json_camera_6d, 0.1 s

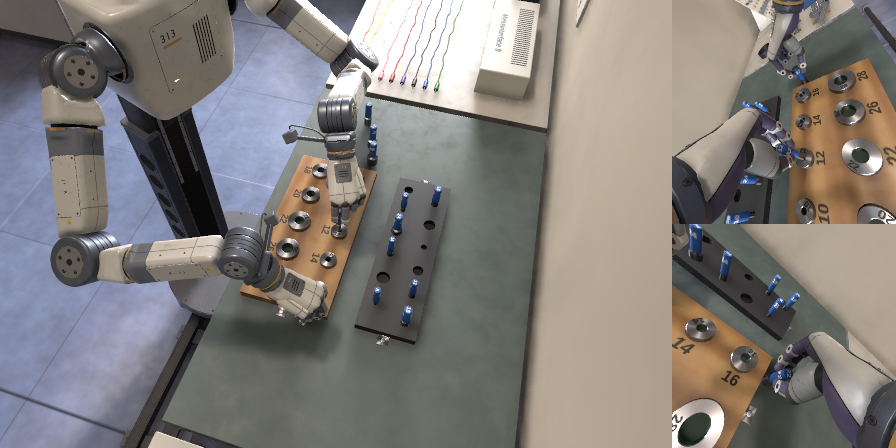R -61 173 1039, 0 57 82, 97 21 -14, 10, tips 15 33 124, 23 57 125, 6 60 125, -10 42 56, -22 42 51. L 6 -21 1134, 2 60 80, -13 -79 59, 5, tips 16 -35 124, 25 -55 125, 6 -54 125, -10 -43 56, -22 -42 51. Camera 1009, 0 -58 -82
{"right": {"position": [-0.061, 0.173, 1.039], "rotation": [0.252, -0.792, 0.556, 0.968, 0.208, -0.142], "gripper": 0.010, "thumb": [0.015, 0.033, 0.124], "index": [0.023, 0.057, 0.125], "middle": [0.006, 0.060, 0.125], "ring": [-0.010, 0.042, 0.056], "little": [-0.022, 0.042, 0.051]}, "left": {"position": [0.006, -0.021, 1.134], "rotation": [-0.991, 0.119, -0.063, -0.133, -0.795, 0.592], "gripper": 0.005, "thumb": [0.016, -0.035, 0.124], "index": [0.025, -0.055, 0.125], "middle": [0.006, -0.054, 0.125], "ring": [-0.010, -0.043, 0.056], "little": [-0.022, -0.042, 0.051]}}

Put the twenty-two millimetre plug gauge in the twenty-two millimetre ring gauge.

{"right": {"position": [-0.061, 0.173, 1.039], "rotation": [0.252, -0.792, 0.556, 0.968, 0.208, -0.142], "gripper": 0.000, "thumb": [0.016, 0.042, 0.121], "index": [0.023, 0.053, 0.124], "middle": [0.006, 0.055, 0.123], "ring": [-0.011, 0.042, 0.057], "little": [-0.022, 0.042, 0.051]}, "left": {"position": [0.006, -0.017, 1.141], "rotation": [-0.991, 0.120, -0.063, -0.134, -0.794, 0.593], "gripper": 0.000, "thumb": [0.017, -0.049, 0.120], "index": [0.022, -0.046, 0.121], "middle": [0.006, -0.050, 0.123], "ring": [-0.010, -0.043, 0.055], "little": [-0.021, -0.041, 0.052]}}
